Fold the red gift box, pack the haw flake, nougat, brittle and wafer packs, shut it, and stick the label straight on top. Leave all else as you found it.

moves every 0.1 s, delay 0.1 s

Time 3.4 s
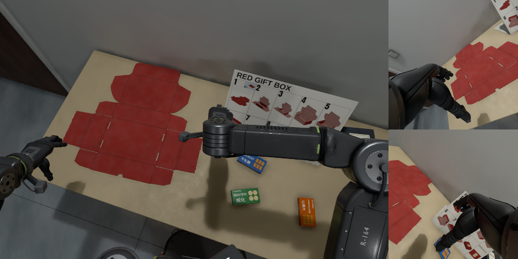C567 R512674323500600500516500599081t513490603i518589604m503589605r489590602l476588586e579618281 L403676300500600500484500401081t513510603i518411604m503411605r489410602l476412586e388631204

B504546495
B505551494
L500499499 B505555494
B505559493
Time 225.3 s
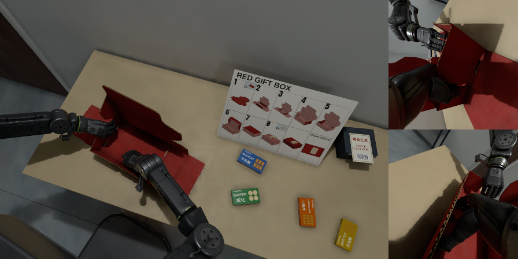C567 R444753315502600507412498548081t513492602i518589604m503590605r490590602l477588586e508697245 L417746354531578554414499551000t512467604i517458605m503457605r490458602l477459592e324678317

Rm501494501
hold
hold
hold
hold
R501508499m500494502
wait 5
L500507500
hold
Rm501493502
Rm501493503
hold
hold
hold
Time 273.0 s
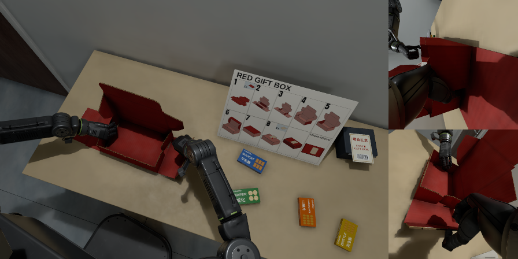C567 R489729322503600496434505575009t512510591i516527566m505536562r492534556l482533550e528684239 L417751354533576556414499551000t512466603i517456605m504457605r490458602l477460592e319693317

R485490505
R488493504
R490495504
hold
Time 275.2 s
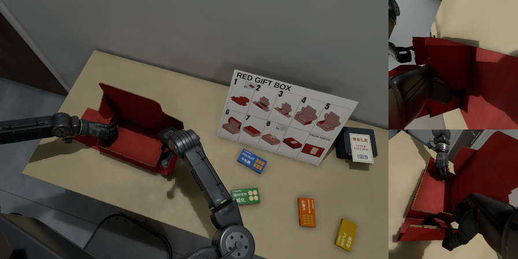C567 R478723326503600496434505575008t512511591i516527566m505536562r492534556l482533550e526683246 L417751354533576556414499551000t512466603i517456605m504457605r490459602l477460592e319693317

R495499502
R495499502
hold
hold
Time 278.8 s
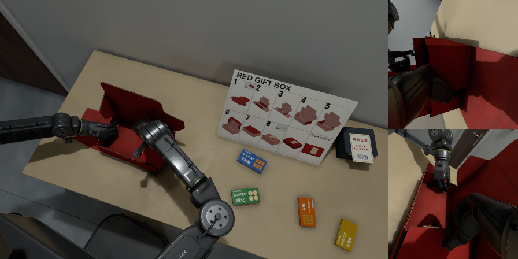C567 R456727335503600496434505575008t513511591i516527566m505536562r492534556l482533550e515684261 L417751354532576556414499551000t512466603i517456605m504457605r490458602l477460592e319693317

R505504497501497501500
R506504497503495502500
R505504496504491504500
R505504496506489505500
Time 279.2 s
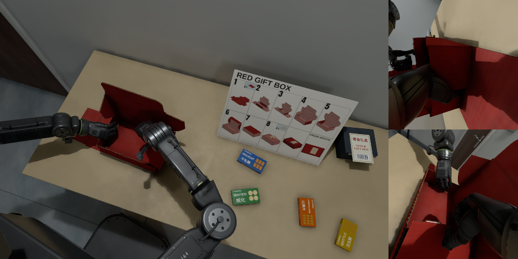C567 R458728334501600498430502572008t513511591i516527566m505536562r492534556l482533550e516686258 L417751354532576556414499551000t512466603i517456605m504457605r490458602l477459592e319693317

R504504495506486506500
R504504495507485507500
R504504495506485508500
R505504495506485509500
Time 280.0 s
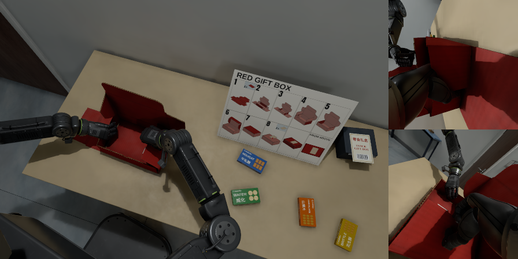C567 R461730330483598509412481544008t513511591i516527566m505536562r492534556l482533550e519695251 L417751354532576557414499551000t512466603i517456605m504457605r490458602l477459592e319693317

R502503497502493505500
R502503498501495503500
hold
hold
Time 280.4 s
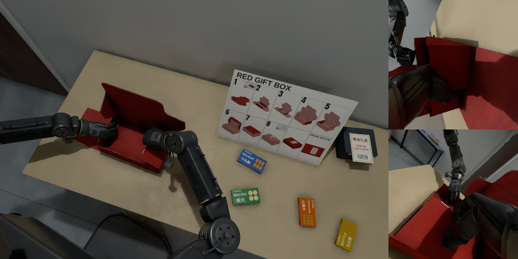C567 R462731329478597510411476538007t513512591i516527566m505536562r492534556l482533550e518697250 L417751354532576557414499551000t512466603i517456605m504457605r490458602l477459592e319693317

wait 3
Ri500500505m500498503r500499504l501499504
Ri501503508m500502508r499502508l500501506
Ri501503508r499502508l500501507
Ri500503507m499503507r499503508l500502507
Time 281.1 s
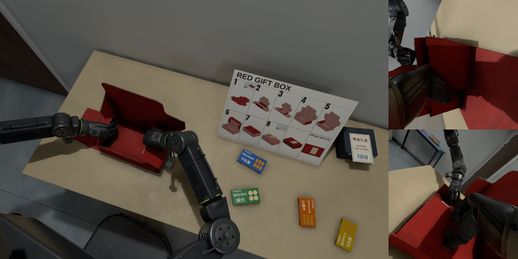C567 R462731329478597509410476538009t513512591i517529573m505537569r491535562l482533556e518697250 L417751354532576557414499551000t512466603i517456605m504457605r490458602l477459592e319693317

Ri500501505m499501505r500502507l499503507
Ri500501505m500500505r500501506l500502506
Ri500500504m500500505r500500505l500501505
Ri500501504m500500505r500500504l500500504
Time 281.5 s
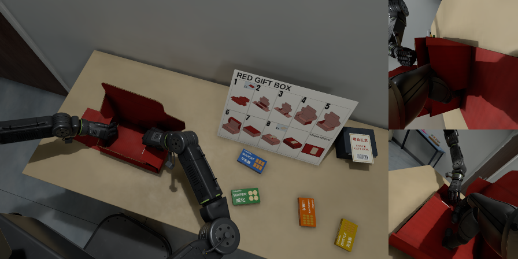C567 R461731329478597509410476538010t513511591i517530579m505538574r491536570l482535564e518697250 L417751354532576557414499551000t512466603i517456605m504457605r490458602l477459592e319693317

Ri500501504m500501505r500500504l500500504
Ri500501504m500501505r500500504l500500504
Ri500501504m500501505r500500504l500500504
Ri500501504m500501505r500500504l500501504
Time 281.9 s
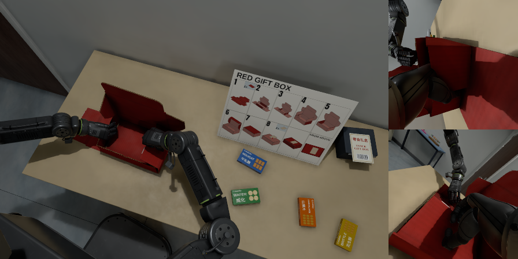C567 R461731329478597509411476538010t513511591i517531585m505537579r491536576l482535569e518697250 L417751354532576557414499551000t512466603i517456605m504457605r490458602l477459592e319693317

Ri500501504m499501505r500500504l500501504
Ri500501504m499502505r500500504l500501504
Ri500501504m500502505r500500504l500501503
Ri500502504m500502505r500501504l500501503
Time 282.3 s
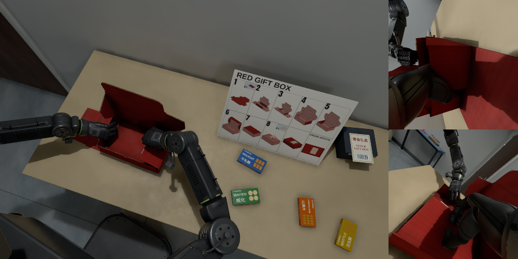C567 R462731329478597509411476538011t513511591i517533590m504538584r491536581l482536574e518697250 L417751354532576556414499551000t512466603i517456605m504457605r490458602l477459592e319693317

Ri500502504m500501504r500501504l500501503
Rm500500502l500500502
R499502500499500498500i500501502m500499502r500501502l500500502e500495503
R500504500498500495500i500502503r500501502l500501502
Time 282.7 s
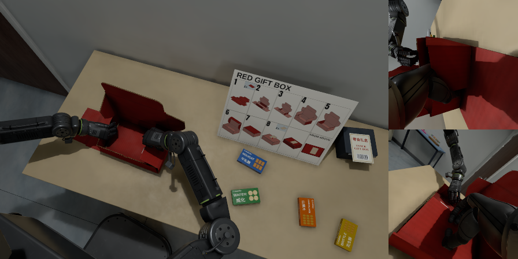C567 R462731329478597509410476538012t513511591i517534593m504538588r491537585l482537577e518697250 L417751354532576557414499551000t512466603i517456605m504457605r490458602l477459592e319693317

R500505500497500493500i500504503m500499501r500501502
R500506500496500492500i500505504m500500502r500501502l500501502
R500506499496500492500i500506504m500501502r500501502
R499506499496500492500m500502503r500501502l500501502
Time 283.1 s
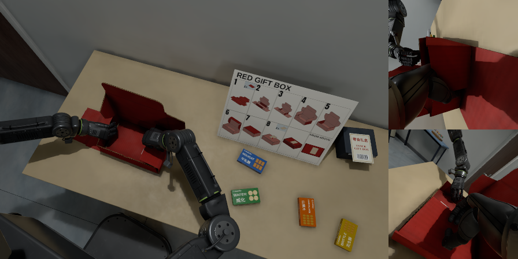C567 R462733329487599505409486538014t513511591i517537596m504538590r491538587l481538579e518694253 L417751354532576557414499551000t512466603i517456605m504457605r490458602l477459592e319693317

R499506499496500492500i501504503m500502503
R499506499497500492500i501502502r500501502l499501502
R499504499498500494500i501501502m500501502
R500502499499500496500i500499501m500501502r500501502l499501502
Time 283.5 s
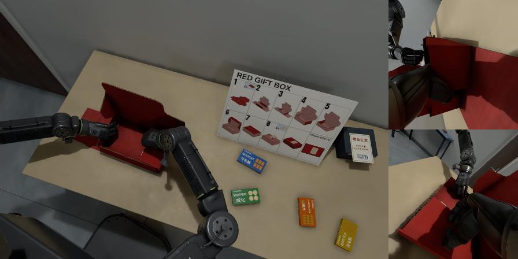C567 R462734329495600502408495539016t513511591i518539598m504540593r491539589l481539581e517692255 L417751354532576557414499550000t512466603i517456605m504457605r490458602l477459592e319693317

R500501500i499498500m500501502r500501502l500501502
Rm500501502l500501502
Ri499500501m500501502r500501502l500501502
Ri500502502m500501502l500502502
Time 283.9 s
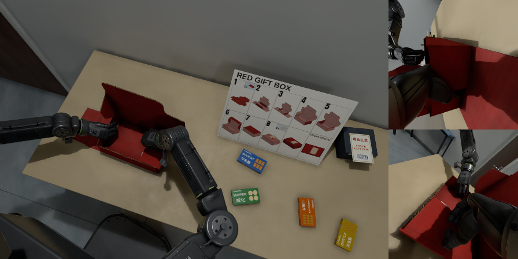C567 R462734328497600501408497539015t513511591i517537598m504541596r491540591l480540584e517692255 L417751354532576557414499550000t512466603i517456605m504457605r490458602l477459592e319693317

Ri500505503m500501502r500501502l499502502
Ri501507504m500501502l499502502
Ri500507504m499504503r499503503l499504502
Ri499507503m499504503r499503503l499504502
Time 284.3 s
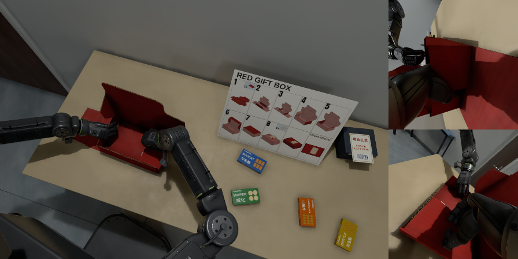C567 R462734328497600501408497539017t513511591i517539600m504543599r491541594l479543587e517692255 L417751354532576557414499551000t512466603i517456605m504457605r490458602l477459592e319693317

Ri499507503r499503503l499504502
Ri499507503m500502502r500503502
Ri498507503m500502502r500503502l500502501
Ri499507503m500502502r500502502l500502501
Ri499507503m500502502r500502502
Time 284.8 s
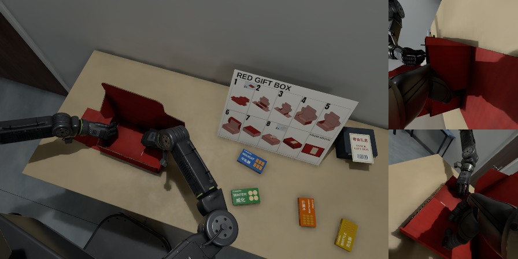C567 R462734328497600501408497539020t513511591i516542601m503547602r490546598l478547589e517692255 L417751354532576557414499551000t512466603i517456605m504457605r490458602l477459592e319693317

Ri500507503m500502502
Ri501507503m500503502r500502502l499501501
Ri501507503m500503502
Ri501507503m500504502
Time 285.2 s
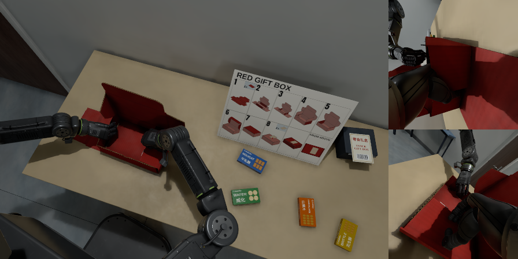C567 R462734328497600501408497539023t513511591i516545603m504548604r490549600l477549590e517692255 L417751354532576557414499551000t512466603i517456605m504457605r490458602l477459592e319693317

Ri501507503m500504502r500502502l500501501
Ri501508503m500505502
Ri500508502m500504502l500502501
Ri499507502
R498502500499500498500i498507502m499502502
R497501501498500496500i498508502m499501501
R497500501497500495500m499500501
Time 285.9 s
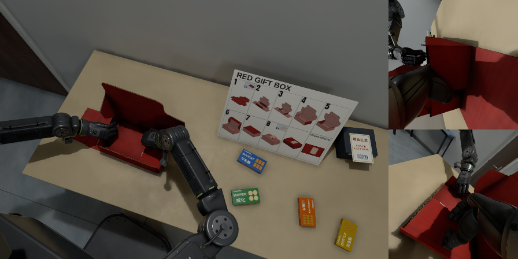C567 R462734328498600501408498539025t513511591i516548605m503550605r490550602l477551591e517691256 L417751354532576557414499551000t512466603i517456605m504457605r490458602l477459592e319693317

R497499501497500494500
R497498501497500493500m500500501
R497497501497500493500i501506501m501501501
Ri502504501
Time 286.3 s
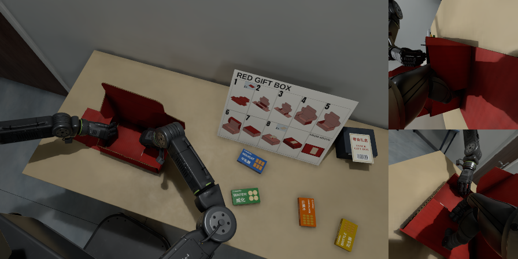C567 R462733329506600497408507539027t513511591i515553605m503550606r490550602l477552591e516689258 L417751354532576557414499551000t512466603i517456605m504457605r490458602l477459592e319693317

Ri502501500m501500500
Ri502497500m500500499
Ri500494499
hold
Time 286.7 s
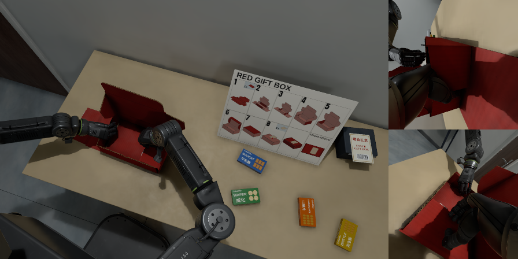C567 R462733329508600496408508539027t513511591i517552605m504550605r490550602l477552591e515688259 L417751354532576557414499551000t512466603i517456605m504457605r490458602l477459592e319693317

Ri500496499
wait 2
Rm500500501
R500501500
hold
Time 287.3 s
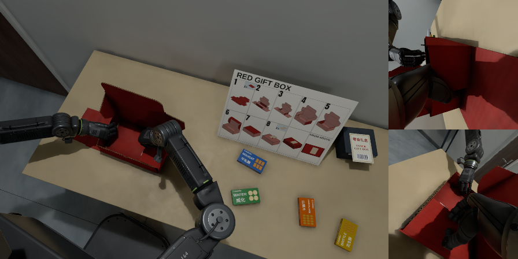C567 R462733329508600496408509539025t513511591i517548605m503550605r490550602l477552591e515688259 L417751354532576557414499551000t512466603i517456605m504457605r490458602l477459592e319693317

hold
Rt494501504
Rt493496503m499501500
Rt493495502
Rt492494501
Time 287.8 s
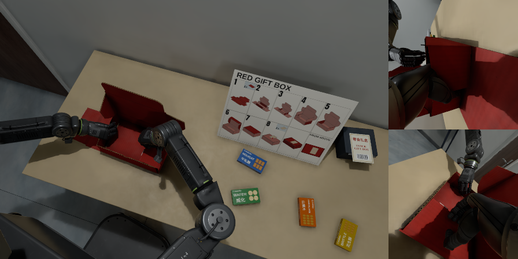C567 R462733329508600496408508539026t507510594i517548605m503550605r490550602l477552591e515688259 L417751354532576557414499551000t512466603i517456605m504457605r490458602l477459592e319693317

Rt493494501m500501500
Rt494493501
Rt497493501m501502500
Rt498493500
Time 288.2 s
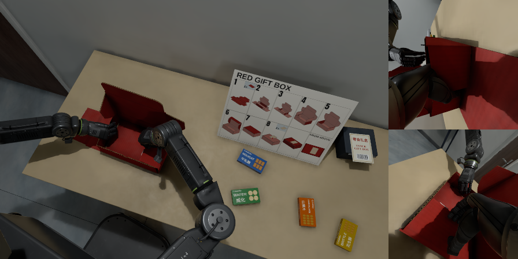C567 R462733329508600496408509539034t500502595i517548605m503550605r490550602l477552591e515688259 L417751354532576557414499551000t512466603i517456605m504457605r490458602l477459592e319693317

Rt499495501m501501501
Rt499496501m501500501
Rm501498501
Rt499497501m500498501
Rm499498501
Rt499497500m499500500
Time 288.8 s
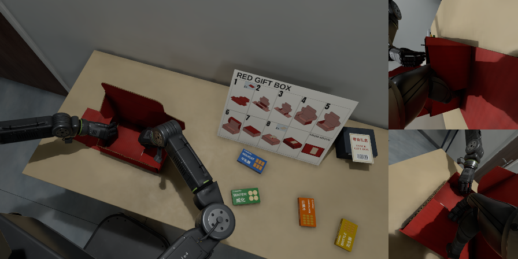C567 R462733329508600496408508539042t497493597i517548605m504548606r490550602l477552591e515688259 L417751354532576557414499551000t512466603i517456605m504457605r490458602l477459592e319693317

Rt499497500m499502500 L499507500502501499500
Rm498504500 L500505500501501499500
Rm498504500 L500503500499501500500
Rt500498500m499504500 L500502500498500500500
Rt500498500m500504500 L500502500498500500500
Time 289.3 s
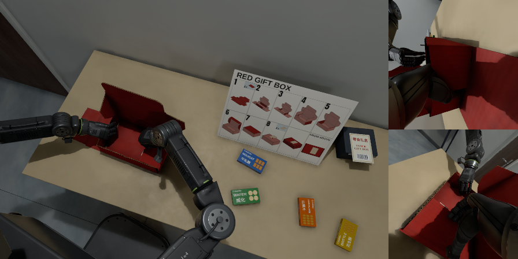C567 R462733329508600496408509539046t496491597i517548605m502550605r490550602l477552591e515688259 L417751354531577555414499551000t512466603i517456605m504457605r490458602l477459592e319692317

Rm501503501 L500502500497500500500
Rt499498500m501501502
Rm502497501
Rt499498500m502496500
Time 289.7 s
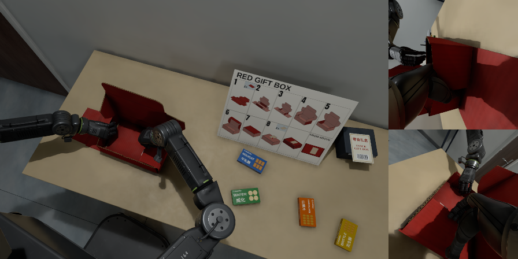C567 R462733329508600496408509539049t496488597i517548605m503552605r490550602l477552591e515688259 L417751354531579553414500551000t512466603i517456605m504457605r490458602l477459592e319692317

Rt500498500m501496500
Rt500498500m500497500
Rt500498500m499499500
Rm499502500 L500503500
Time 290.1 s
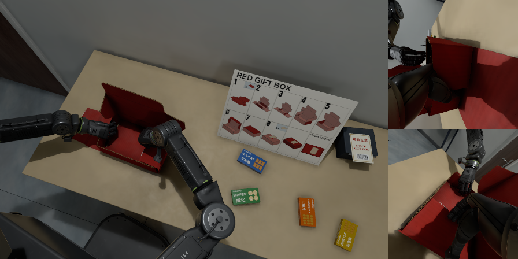C567 R462733329508600496408509539049t495485597i517548605m504547605r490550602l477552591e515688259 L417751354531579553414500551000t512466603i517456605m504457605r490458602l477459592e319692317

Rt500498500m499504500
Rm499504500
Rt499498499m499504500
Rt499497499m499504501
Rm499504501
